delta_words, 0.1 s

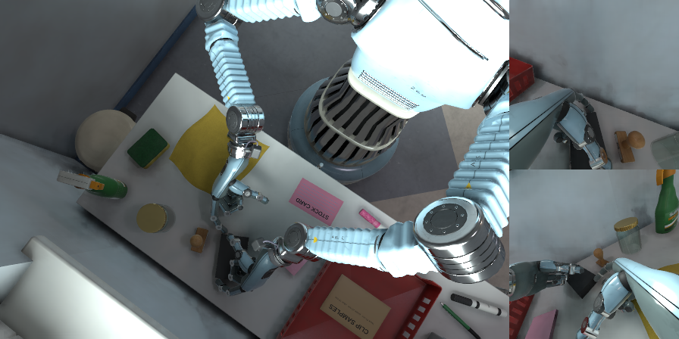R -36 896 20, 62 47 -62, -78 29 -56, 73, tips 16 23 127, 16 155 127, 7 69 82, -9 63 71, -21 60 63. L -78 890 -96, -67 57 47, 26 -41 87, 71, tips 16 -25 127, 16 -155 127, 7 -69 82, -9 -63 72, -21 -60 63. Camera 1672, -1 99 15, 100 1 0

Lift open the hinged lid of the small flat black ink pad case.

R up 1 near 4 tipaway 0 open 1t500500500m500500500r500500500l501501500 L right 1 up 1 away 5 tipaway 0 close 1t500502499i500500500m500500500r500500500l501500500
